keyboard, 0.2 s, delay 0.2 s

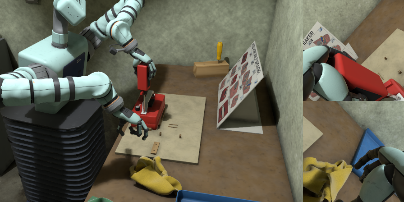R -69 597 793, 0 100 0, 95 0 -33, 42, tips 13 2 98, 13 76 99, 6 36 62. L -37 518 1079, 1 100 -1, -98 1 22, 36, tips 6 -14 103, 21 -62 105, 7 -64 106. Base. Camera 769, -1 50 86, 100 1 0

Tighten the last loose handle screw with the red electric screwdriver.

R> x1 L> r1 x15 thumb 2 1 1
